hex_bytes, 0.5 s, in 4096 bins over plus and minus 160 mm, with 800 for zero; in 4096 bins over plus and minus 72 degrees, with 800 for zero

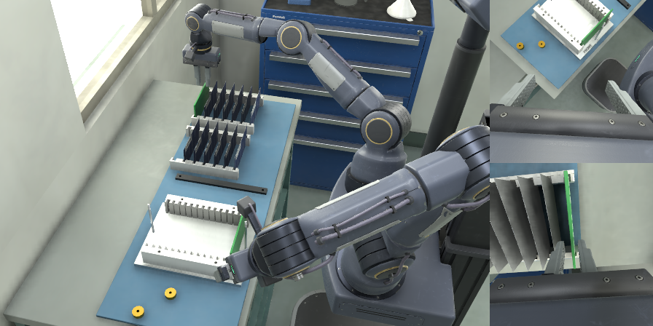R -131 946 1405, 0 100 0, -97 0 22, 20. L 11 786 569, -23 85 48, 90 0 43, 110. Base. Camera 1058, 0 68 73, 100 0 0

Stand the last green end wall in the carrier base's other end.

7F680B977800800800D0D800800800800800800000800800800
